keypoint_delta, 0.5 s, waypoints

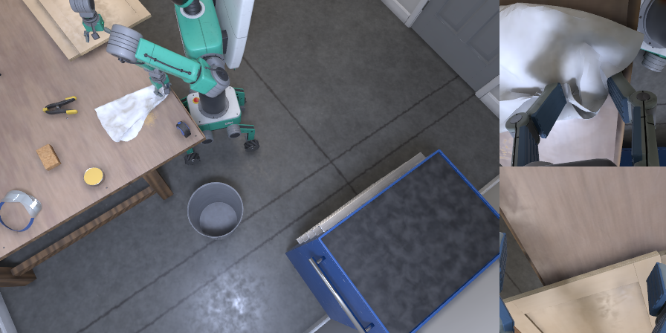R -619 1251 1035, 0 100 0, -100 0 -8, 114. L -363 1430 881, 0 100 0, 72 0 70, 44. Base. Camera 2225, 5 95 32, 100 -5 0

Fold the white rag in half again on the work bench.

R500500499499501501499501501 L491503492493500492508500507 B500500500
